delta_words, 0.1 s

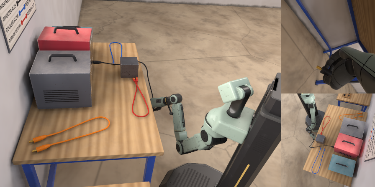R 203 1232 1394, -6 89 46, -99 -10 6, 16, tips 19 41 147, 30 76 149, 8 76 149, -14 51 68. Base. Camera 1725, 5 61 79, 100 -8 0

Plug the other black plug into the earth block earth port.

R up 2 tipaway 0 close 15t502521492i499488496m499489496r500500500
